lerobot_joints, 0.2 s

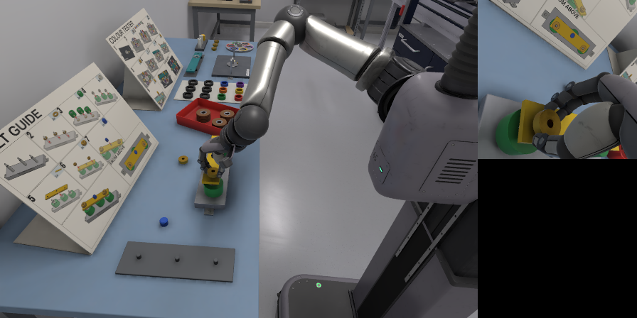R joints 111 34 59 120 62 81 -60, 471 -77 894, -1 1 -100, 86 -51 -1, 22, tips 12 22 104, 20 56 105, 5 57 105, -8 36 47. Torso joints 744. Base. Camera 374 466 1396, 5 -77 -64, -100 -9 3
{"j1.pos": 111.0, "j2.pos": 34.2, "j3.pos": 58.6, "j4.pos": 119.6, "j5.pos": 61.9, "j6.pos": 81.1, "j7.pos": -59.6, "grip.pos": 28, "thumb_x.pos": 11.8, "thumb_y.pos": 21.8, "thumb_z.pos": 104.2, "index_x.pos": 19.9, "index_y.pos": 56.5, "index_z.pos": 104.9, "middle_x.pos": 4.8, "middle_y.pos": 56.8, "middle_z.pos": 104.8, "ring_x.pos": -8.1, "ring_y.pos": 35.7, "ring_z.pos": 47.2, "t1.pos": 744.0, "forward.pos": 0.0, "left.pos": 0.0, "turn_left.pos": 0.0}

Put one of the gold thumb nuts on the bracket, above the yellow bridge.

{"j1.pos": 109.1, "j2.pos": 28.7, "j3.pos": 60.6, "j4.pos": 113.7, "j5.pos": 69.7, "j6.pos": 89.9, "j7.pos": -46.8, "grip.pos": 10, "thumb_x.pos": 11.7, "thumb_y.pos": 23.3, "thumb_z.pos": 103.7, "index_x.pos": 19.9, "index_y.pos": 56.0, "index_z.pos": 104.5, "middle_x.pos": 4.8, "middle_y.pos": 56.4, "middle_z.pos": 104.4, "ring_x.pos": -8.1, "ring_y.pos": 35.7, "ring_z.pos": 47.1, "t1.pos": 744.0, "forward.pos": -0.1, "left.pos": 0.0, "turn_left.pos": 0.0}
